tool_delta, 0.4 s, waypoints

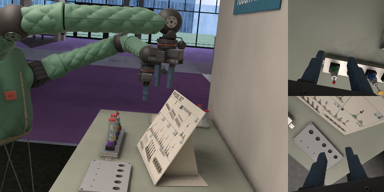R 82 193 1267, 0 100 0, 88 0 -48, 34. L 34 346 1784, 0 100 -1, -4 -1 -100, 42. Base. Camera 1375, 1 19 98, 100 -8 0

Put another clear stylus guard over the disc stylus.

R500500500500500500500 L568364511500500500500 B500500500
